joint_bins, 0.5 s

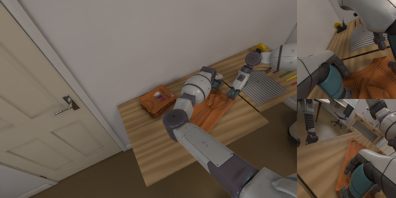R joints 102 46 -99 86 122 -64 -84, 685 -170 863, 0 0 -100, -38 93 0, 40, tips 22 28 153, 30 88 154, 6 88 154. L joints 90 19 -81 72 75 -48 -10, 822 -106 832, 0 0 -100, -50 86 0, 38, tips 21 -29 153, 30 -87 155, 6 -87 154. Torso joints 481. Base. Camera 168 459 1734, 64 -6 -77, -28 -95 -16

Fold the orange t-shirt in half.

132 130 130 133 128 126 133 85 128 128 128 128 128 128 128 128 128 137 135 128 141 131 121 136 82 128 128 128 128 128 128 128 128 128 127 128 128 128
